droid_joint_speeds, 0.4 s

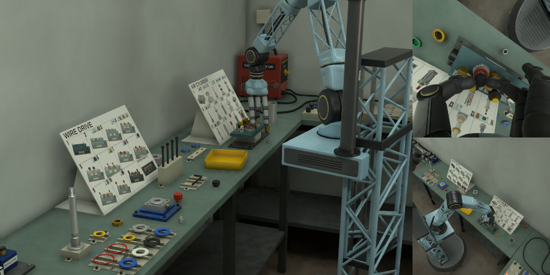R joints 42 22 20 120 -14 37 -144, 561 -234 112, 4 -4 -100, -66 75 -5, 19, tips 0 -24 157, 30 95 176, 0 19 160, -30 105 172. Torso joints 480. Base. Camera -812 2098 809, 55 -78 -28, -82 -57 -1

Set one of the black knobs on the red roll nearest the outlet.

[-0.01, 0.02, -0.01, 0.01, -0.02, -0.03, 0.00, 0.97, 0.000, 0.000, 0.000, 0.000, 0.000, 0.000, 0.000, 0.000, 0.000, 0.000, 0.000, 0.000, 0.000, 0.000, 0.000, 0.000]
